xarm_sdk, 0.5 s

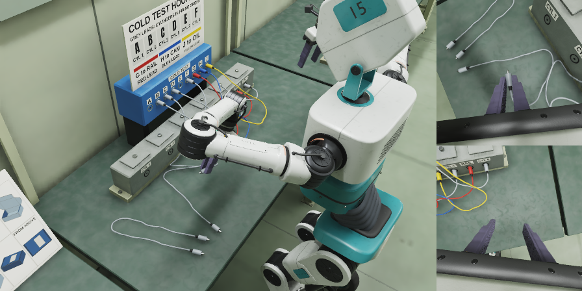R 401 -348 261, 25 -6 -97, -23 -97 0, 64. L 410 252 111, 10 40 -91, 97 -25 0, 13. Base. Camera -230 967 1103, 47 -57 -68, -76 -65 1
right.set_servo_cartesian([401.0, -348.2, 260.7, -180.0, -14.7, -13.4])
right.set_gripper_position(427)
left.set_servo_cartesian([409.9, 251.9, 111.2, -180.0, -24.5, 75.4])
left.set_gripper_position(89)
base.move(0.0, 0.0, 0.0)

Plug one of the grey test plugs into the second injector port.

right.set_servo_cartesian([401.0, -348.3, 260.7, -180.1, -14.6, -13.5])
right.set_gripper_position(430)
left.set_servo_cartesian([433.1, 247.5, 107.9, -180.4, -24.6, 54.5])
left.set_gripper_position(2)
